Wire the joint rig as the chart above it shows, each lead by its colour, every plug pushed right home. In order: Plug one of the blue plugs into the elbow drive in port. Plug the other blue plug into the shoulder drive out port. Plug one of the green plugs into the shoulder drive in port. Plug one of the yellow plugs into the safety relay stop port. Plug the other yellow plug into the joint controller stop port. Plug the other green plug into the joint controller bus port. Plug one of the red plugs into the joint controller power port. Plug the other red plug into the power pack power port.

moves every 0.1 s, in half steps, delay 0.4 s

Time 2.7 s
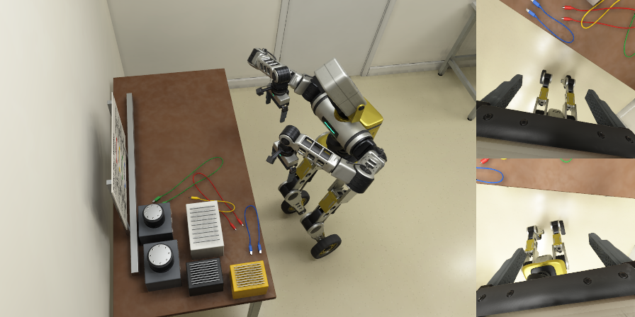C554 R563837554500600500453500588110e545815615 L566843481500600500453500588110e628803447

hold
B501500503
B503500510
B506500519
B509500529
R499500498 B512500538
L501500497 B514501547
B517501554
R501500497 B519501561
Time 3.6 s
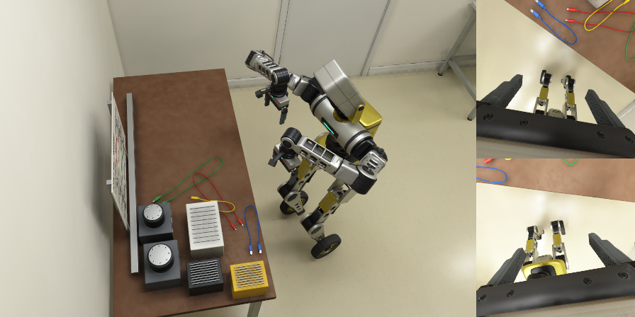C554 R561837550500600500450500586110e542815612 L568843477500600500449500586110e630803446

B521501567
B522502572
B523502575
L502500499 B524502578
B525502580
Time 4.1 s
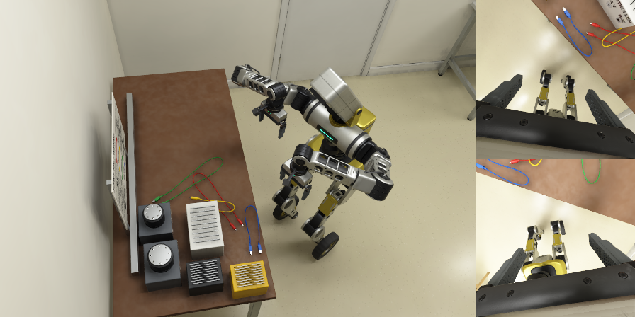C554 R556837527500600500433500575110e526815586 L578843458500600500433500574110e644803439

B525502580
B524501579
B523501577
B522502573
B521502568
